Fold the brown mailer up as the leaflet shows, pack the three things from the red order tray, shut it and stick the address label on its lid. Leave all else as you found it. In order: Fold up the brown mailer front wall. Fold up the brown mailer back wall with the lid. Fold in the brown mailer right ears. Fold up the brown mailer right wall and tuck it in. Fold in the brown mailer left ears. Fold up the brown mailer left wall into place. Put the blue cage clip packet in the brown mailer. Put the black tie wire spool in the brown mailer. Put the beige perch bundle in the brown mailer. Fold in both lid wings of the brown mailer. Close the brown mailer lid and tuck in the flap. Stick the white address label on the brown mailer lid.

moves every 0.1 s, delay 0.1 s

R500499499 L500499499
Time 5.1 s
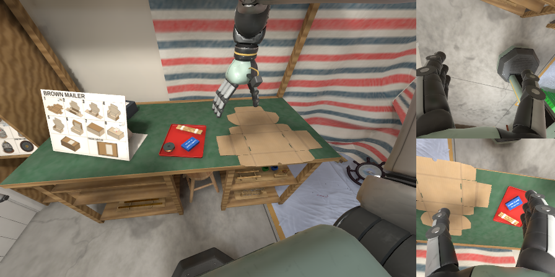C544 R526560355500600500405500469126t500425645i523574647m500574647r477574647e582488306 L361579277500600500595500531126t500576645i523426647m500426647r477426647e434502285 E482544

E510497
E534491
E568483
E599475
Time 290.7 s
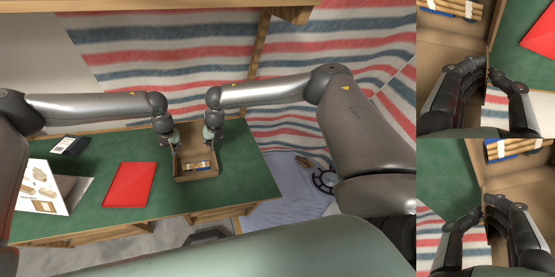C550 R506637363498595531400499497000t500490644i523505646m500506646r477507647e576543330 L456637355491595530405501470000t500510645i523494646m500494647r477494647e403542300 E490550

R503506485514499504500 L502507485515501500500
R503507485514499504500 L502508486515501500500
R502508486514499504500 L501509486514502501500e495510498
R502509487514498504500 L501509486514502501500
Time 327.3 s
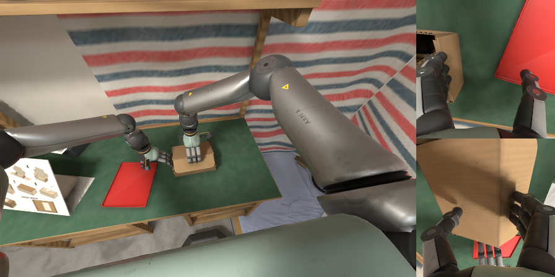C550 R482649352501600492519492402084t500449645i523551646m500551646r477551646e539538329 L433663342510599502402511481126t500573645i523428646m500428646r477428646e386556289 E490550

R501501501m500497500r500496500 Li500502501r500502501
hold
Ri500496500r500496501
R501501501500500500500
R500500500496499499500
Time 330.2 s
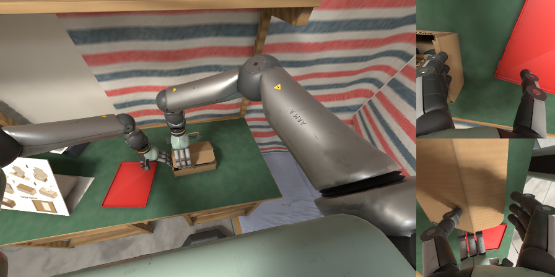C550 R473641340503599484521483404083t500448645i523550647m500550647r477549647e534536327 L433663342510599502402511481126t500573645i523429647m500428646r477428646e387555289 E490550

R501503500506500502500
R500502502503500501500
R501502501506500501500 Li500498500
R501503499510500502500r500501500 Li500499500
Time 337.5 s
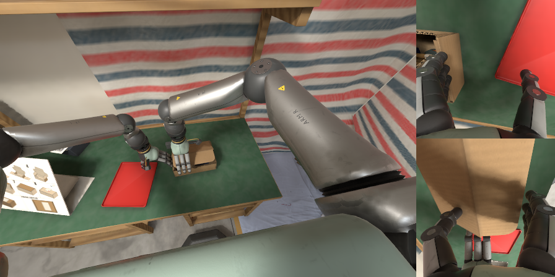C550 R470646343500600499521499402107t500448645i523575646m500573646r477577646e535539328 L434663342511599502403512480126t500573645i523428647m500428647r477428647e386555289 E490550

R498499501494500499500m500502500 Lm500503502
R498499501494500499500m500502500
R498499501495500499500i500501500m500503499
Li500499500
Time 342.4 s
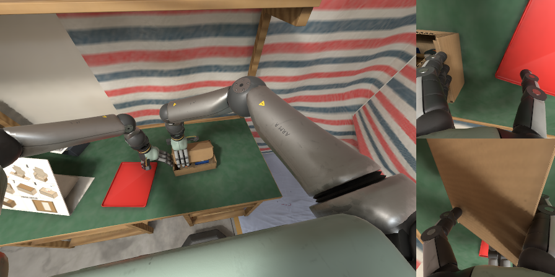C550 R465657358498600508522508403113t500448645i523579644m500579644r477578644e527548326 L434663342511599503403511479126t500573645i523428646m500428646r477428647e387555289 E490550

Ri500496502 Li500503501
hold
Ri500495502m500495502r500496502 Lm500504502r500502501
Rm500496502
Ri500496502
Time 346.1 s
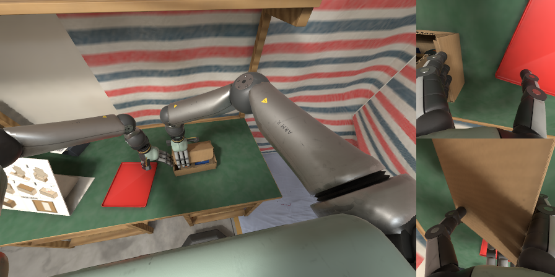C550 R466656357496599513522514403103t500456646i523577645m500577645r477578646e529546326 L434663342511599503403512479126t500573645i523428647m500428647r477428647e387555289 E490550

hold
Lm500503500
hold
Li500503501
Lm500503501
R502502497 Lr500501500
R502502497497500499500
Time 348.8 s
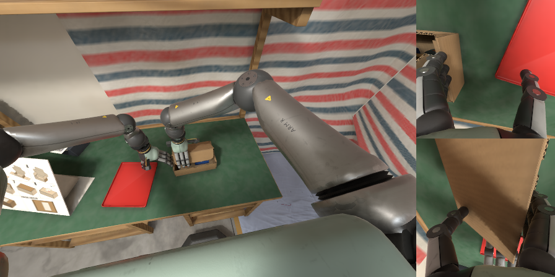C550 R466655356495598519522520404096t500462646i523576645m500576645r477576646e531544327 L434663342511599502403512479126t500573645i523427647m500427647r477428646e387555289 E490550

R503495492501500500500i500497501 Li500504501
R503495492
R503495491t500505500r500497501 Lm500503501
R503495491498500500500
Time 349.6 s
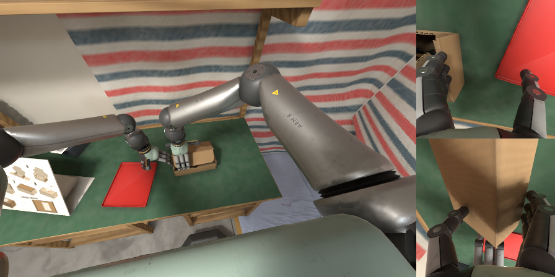C550 R468651349496599515522516404096t500461646i523574646m500575645r477574647e533541328 L434663342511599502403511479126t500573645i523428647m500428647r477428646e387555289 E490550

R503494494493500498500
R502494495492500498500
R502493495492500498500
R501495496492500498500
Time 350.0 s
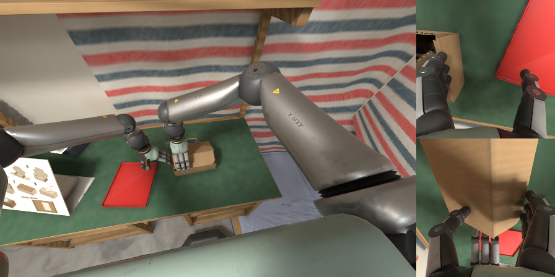C550 R468648347499600504522505403093t500464646i523573646m500575645r477573648e532540327 L434663342511599502403511479126t500573645i523428647m500428647r477428646e387555289 E490550

R501497499491500498500
R501499503491500498500
R501500505491500498500
R500501506491500498500
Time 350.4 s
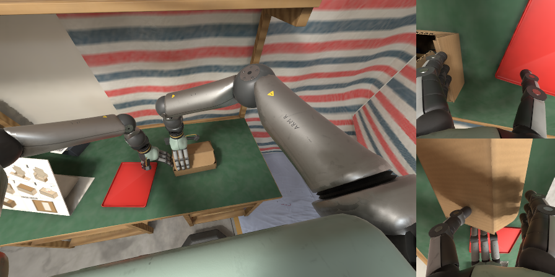C550 R468647348502600491522491403091t500466646i523573646m500575645r477572648e528542326 L434663342511599502403511479126t500573645i523428647m500428647r477428646e387555289 E490550

R500501507491500498500 Lm500504501
R500502507491500498500
R500501506492500499500
R499500503
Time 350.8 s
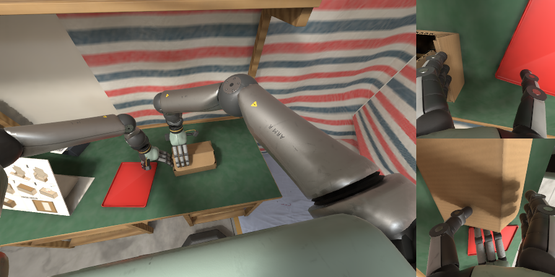C550 R467648351505597478522478405090t500467646i523573646m500575645r477572648e519547322 L434663342511599502403511479126t500573645i523428646m500428646r477428646e387555289 E490550

R501500501499500500500
Rt500502500
hold
Rt500505499
hold
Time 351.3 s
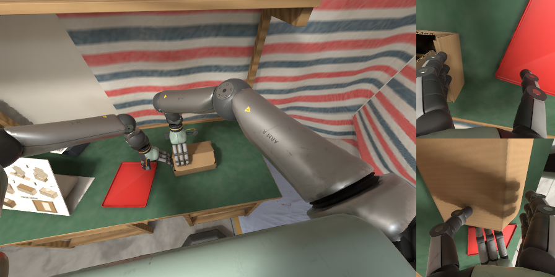C550 R467648351505597477522477405088t500469645i523573646m500575645r477572648e517547321 L434663342511599502403511479126t500573645i523428646m500428646r477428646e387555289 E490550

hold
R503500498 Lr500500501
Rt500502500
hold
hold
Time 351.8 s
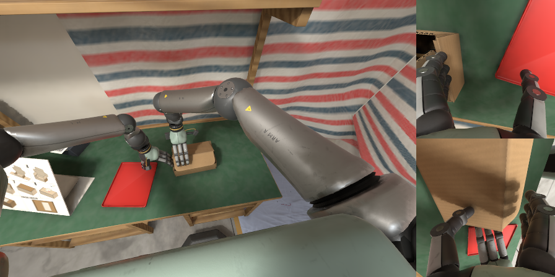C550 R467648351505597478522477405087t500470645i523573646m500575645r477572648e518547322 L434663342511599503403511479126t500573645i523428646m500428646r477428647e387555289 E490550

R503500495501500500500t500475500i500496501m500493502r500498499 Lr500501500
R503500492502500500500t500478500i500492501m500490502r500495499
R503499491502500501500t500485499i500489500m500487501r500492498
R503499492502500501500i500489500m500488500r500491499 Lm500503502
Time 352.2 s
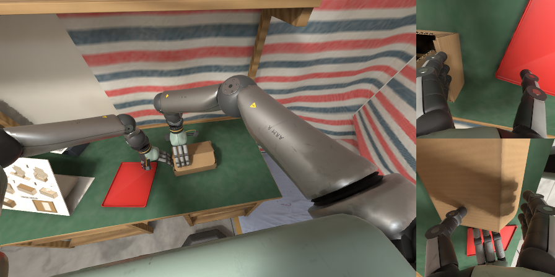C550 R468648349504598480522479405095t500453646i523565647m500566647r477566647e522545324 L434663342511599503403512479126t500573645i523428646m500428646r477428647e387555289 E490550

R503499493503500501500t500498499i500490499m500489499r500490499
R502498493503500501500i500490500m500490500r500490500
R503498494504500501500t500499500i500490500m500490500r500489500
R502498493505500501500t500501500i500489500m500489500r500489500
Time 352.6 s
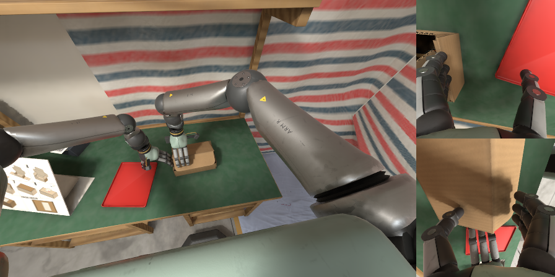C550 R469647346503599485522485404084t500451645i523553647m500552647r477554647e527543326 L434663342511599503403512479126t500573645i523428646m500428647r477428647e387555289 E490550

R503498493505500501500t500503500i500490500m500495500r500489500
R503497493505500501500t500504500i500495500m500495500r500495500
R503498494505500501500t500498500i500499500m500499500r500499500 Lm500504501
R502498494506500502500t500503500i500496500m500494500r500497500 Lr500501500
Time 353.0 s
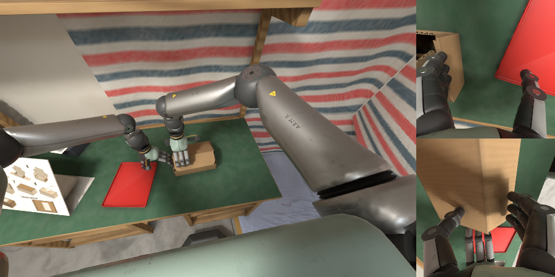C550 R469647344502600493522493403075t500453645i523544647m500546646r477545647e532541327 L434663342511599503403512479126t500573645i523428646m500428647r477428647e387555289 E490550

R501499495505500502500t500498500i500499500m500499500r500498500
R501499497503500501500t500502500i500499500m500498500
R502500498502500500500t500503500i500498500m500498500r500498500
R502500498502500500500t500513499i500493500m500493500r500493500
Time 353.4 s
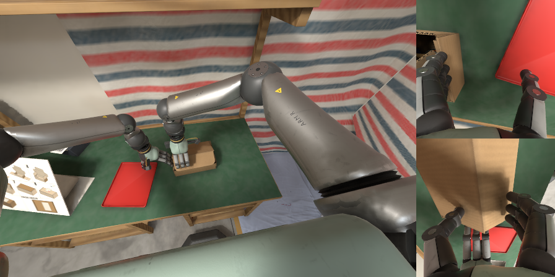C550 R469646342500600498523498403072t500453645i523543647m500543646r477543647e534540328 L434663342511599502403511479126t500573645i523428647m500428647r477428646e387555289 E490550

R501500499502500501500t500502500i500501500m500500501r500499500
Ri500502500m500502500r500501500
Rr500503500 Lr500501501
Rt500497500 Li500504502
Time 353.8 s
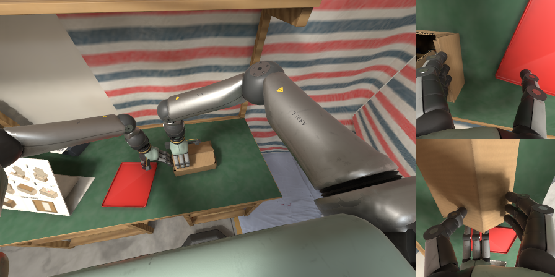C550 R469647342499600500522500403069t500456645i523542647m500543647r477542647e535540328 L434663342511599502403511479126t500573645i523428647m500428647r477428647e387555289 E490550

Rt500499500
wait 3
Li500504501
hold
hold
R501501500502500500500
R500502501504500501500 Lr500502500
R500503501505500501500
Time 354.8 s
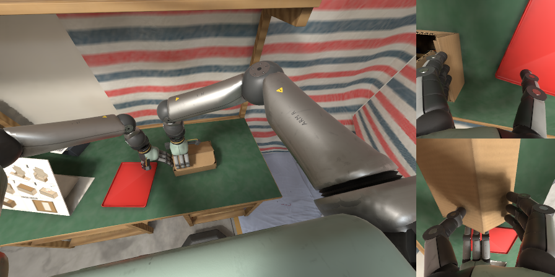C550 R469647343499600503523503403070t500455645i523542647m500543647r477542647e535540328 L434663342511599503403512479126t500573645i523428647m500428647r477428647e387555289 E490550

R500503502506500501500
R500503502505500501500 Lr500501500
R501503503504500501500
R501503503504500501500 Lm500503501
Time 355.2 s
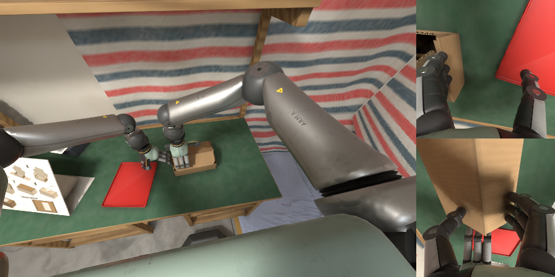C550 R469649344498599510523510403070t500455645i523543647m500543646r477543647e535541328 L434663342511599503403512479126t500573645i523428647m500428647r477428646e387555289 E490550

R501503504504500501500 Li500503501
R501503504503500501500
R500503504503500501500
R500502504m500499500
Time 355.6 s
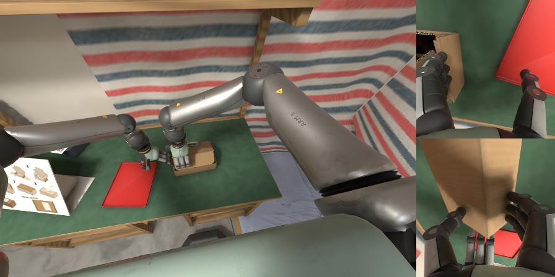C550 R468650346496599515522515404071t500455645i523544647m500544646r477544647e535541328 L434663342511599502403511479126t500573645i523428647m500428647r477428646e387555289 E490550

R500502503502500501500
R500503504
R500503505502500500500i500498500
R500503504m500498500
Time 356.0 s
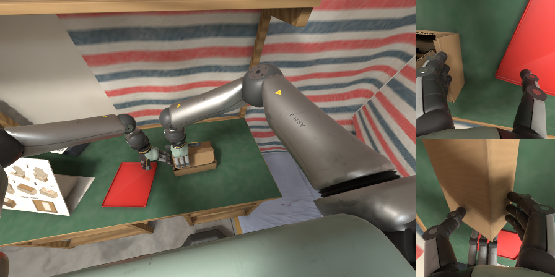C550 R468651348496598517522517404071t500455645i523544647m500544646r477544647e534542328 L434663342511599502403511479126t500573645i523428647m500428647r477428646e387555289 E490550

R500502504
R501502504r500498500 Lr500500501
R501502504
R500503504
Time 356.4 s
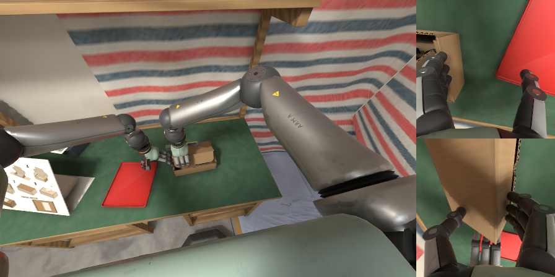C550 R468652349496598517522518404070t500455645i523544647m500544646r477544647e534543328 L434663342511599502403511479126t500573645i523428647m500428647r477428647e387555289 E490550

R500503504499500500500i500497500
Rm500497501
R501500502 Lr500501500
hold
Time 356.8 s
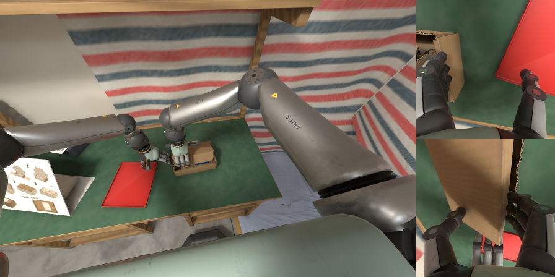C550 R467653350496599516522516404070t500455645i523543647m500543647r477544646e533544328 L434663342511599503403511479126t500573645i523428647m500428647r477428647e387555289 E490550

Rr500498500
hold
R501501500502500501500m500497500
R501502499
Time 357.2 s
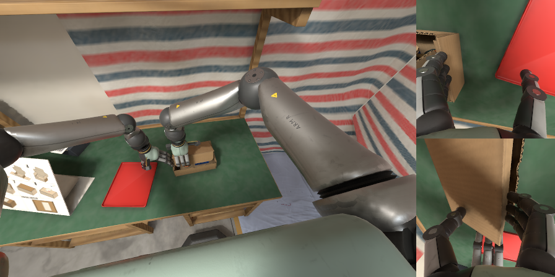C550 R467653350496599517522517404070t500455645i523543647m500543647r477543646e533544328 L434663342511599503403511479126t500573645i523428647m500428647r477428647e387555289 E490550

R501504499502500501500i500497500
R501504499503500501500r500498501
R501504498503500501500m500498500
R502504498503500501500m500498499
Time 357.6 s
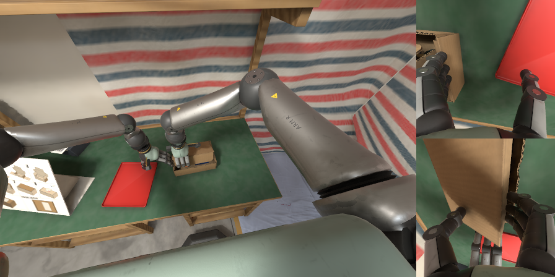C550 R467654349495598520522520405069t500455645i523543647m500543647r477543647e534544328 L434663342511599503403511479126t500573645i523428647m500428647r477428647e387555289 E490550

R502505498r500498500
R502505499502500500500
R501505499502500500500
R502505499t500501500i500499500m500499500r500499499
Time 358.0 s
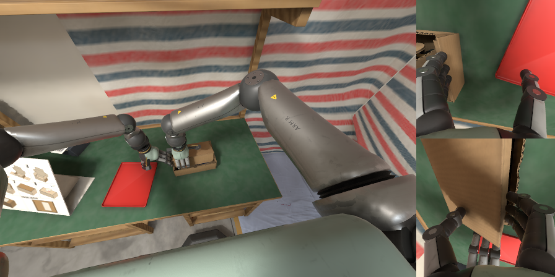C550 R468656349495597523522523405070t500455645i523542647m500542646r477542647e534545328 L434663342511599503403511479126t500573645i523428647m500428647r477428647e387555289 E490550

R502504499
R502504500498500500500
R502504500497500500500
R502503500497500499500t500502500r500499500
